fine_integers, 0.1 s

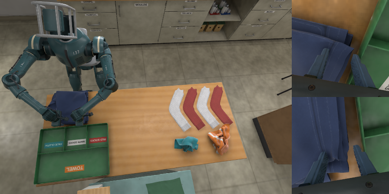R 525 -91 60, -6 0 -100, 99 8 -6, 50. L 522 55 58, -11 -13 -98, 99 7 -12, 44. Base. Camera 850 442 1323, -38 9 -92, 4 100 8
52501,-9060,6000,-20982,-22742,657,4975,52245,5506,5848,21158,22938,-2723,4375,0,0,0

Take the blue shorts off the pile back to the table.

52501,-9060,5800,-20981,-22738,661,4975,52244,5507,5649,21154,22936,-2726,4375,8,2,1
